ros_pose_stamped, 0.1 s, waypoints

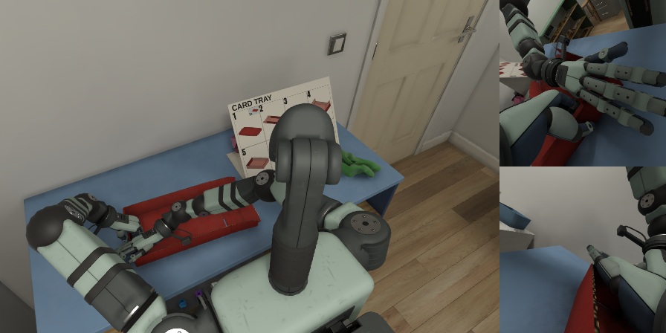R 431 248 6, -33 51 -79, 10 86 51, 25, tips 47 87 63, 23 120 81, 4 129 86, -15 123 81. L 517 241 21, 2 10 -99, 20 97 10, 3, tips 13 -31 104, 18 -47 105, 3 -47 104, -10 -45 102. Base. Camera -152 192 911, 62 -34 -71, -48 -88 0
right_pose: {position: {x: 0.4311, y: 0.2477, z: 0.0059}, orientation: {x: -0.002, y: -0.947, z: -0.269, w: 0.174}}
right_gripper: {position: 0.0247}
right_thumb: {thumb_x: 0.0469, thumb_y: 0.0872, thumb_z: 0.0626}
right_index: {index_x: 0.0226, index_y: 0.1203, index_z: 0.0815}
right_middle: {middle_x: 0.0038, middle_y: 0.1285, middle_z: 0.0857}
right_ring: {ring_x: -0.0147, ring_y: 0.1228, ring_z: 0.0809}
left_pose: {position: {x: 0.5172, y: 0.2408, z: 0.0205}, orientation: {x: 0.100, y: 0.994, z: 0.052, w: 0.006}}
left_gripper: {position: 0.0033}
left_thumb: {thumb_x: 0.0125, thumb_y: -0.0308, thumb_z: 0.1036}
left_index: {index_x: 0.0179, index_y: -0.0469, index_z: 0.1051}
left_middle: {middle_x: 0.0033, middle_y: -0.0465, middle_z: 0.1044}
left_ring: {ring_x: -0.0101, ring_y: -0.0450, ring_z: 0.1019}
base: {forward: 0.0000, left: 0.0000, turn_left: 0.000}

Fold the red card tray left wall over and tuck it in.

right_pose: {position: {x: 0.4301, y: 0.2459, z: -0.0061}, orientation: {x: -0.002, y: -0.948, z: -0.267, w: 0.171}}
right_gripper: {position: 0.0250}
right_thumb: {thumb_x: 0.0466, thumb_y: 0.0872, thumb_z: 0.0627}
right_index: {index_x: 0.0226, index_y: 0.1204, index_z: 0.0814}
right_middle: {middle_x: 0.0038, middle_y: 0.1286, middle_z: 0.0854}
right_ring: {ring_x: -0.0145, ring_y: 0.1209, ring_z: 0.0813}
left_pose: {position: {x: 0.5179, y: 0.2406, z: 0.0203}, orientation: {x: 0.100, y: 0.994, z: 0.052, w: 0.006}}
left_gripper: {position: 0.0011}
left_thumb: {thumb_x: 0.0115, thumb_y: -0.0316, thumb_z: 0.1038}
left_index: {index_x: 0.0179, index_y: -0.0449, index_z: 0.1041}
left_middle: {middle_x: 0.0034, middle_y: -0.0466, middle_z: 0.1042}
left_ring: {ring_x: -0.0103, ring_y: -0.0453, ring_z: 0.1026}
base: {forward: 0.0002, left: 0.0000, turn_left: 0.000}
